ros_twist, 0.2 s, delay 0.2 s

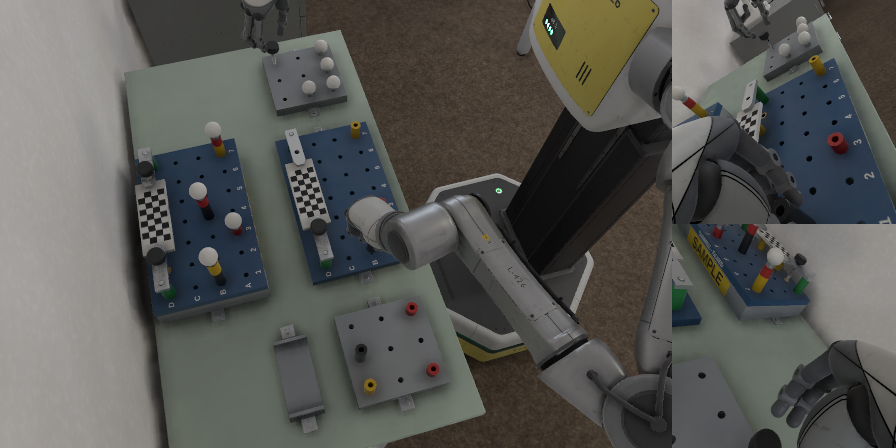R 557 -374 97, 0 1 -100, 87 50 0, 40, tips 14 22 135, 25 79 136, 7 79 135, -11 43 71. L 482 137 75, 0 1 -100, -34 94 1, 12, tips 16 -35 135, 26 -63 136, 6 -64 135, -11 -45 64. Base. Camera 656 526 946, -12 -44 -89, -96 26 0

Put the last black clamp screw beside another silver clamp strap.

right_twist: {linear: {x: 0.000, y: 0.000, z: 0.000}, angular: {x: 0.00, y: 0.00, z: 0.00}}
right_gripper: {position: 0.041}
right_thumb: {thumb_x: 0.000, thumb_y: 0.000, thumb_z: 0.000}
right_index: {index_x: 0.000, index_y: 0.000, index_z: 0.000}
right_middle: {middle_x: 0.000, middle_y: 0.000, middle_z: 0.000}
right_ring: {ring_x: 0.000, ring_y: 0.000, ring_z: 0.000}
left_twist: {linear: {x: 0.001, y: 0.002, z: 0.000}, angular: {x: 0.00, y: 0.00, z: 0.00}}
left_gripper: {position: 0.000}
left_thumb: {thumb_x: 0.000, thumb_y: 0.000, thumb_z: 0.000}
left_index: {index_x: 0.000, index_y: 0.000, index_z: 0.000}
left_middle: {middle_x: 0.000, middle_y: 0.000, middle_z: 0.000}
left_ring: {ring_x: 0.000, ring_y: 0.000, ring_z: 0.000}
cmd_vel: {linear: {x: 0.000, y: 0.000}, angular: {z: 0.00}}
